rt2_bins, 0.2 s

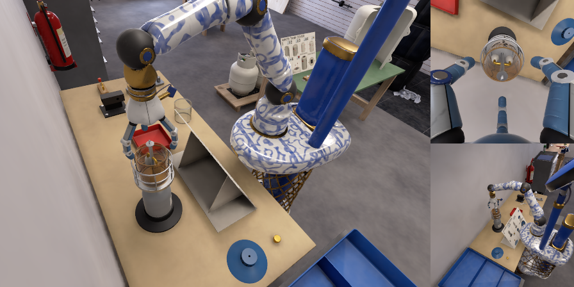R 558 99 379, 0 0 -100, 0 100 0, 108, tips 0 -61 147, 54 32 147, -54 31 147. Base. Camera 616 558 839, -35 -61 -71, -91 40 10

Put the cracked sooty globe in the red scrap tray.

0 128 128 116 128 128 128 77 128 131 128 123 124 128 134 124 128 128 128 128
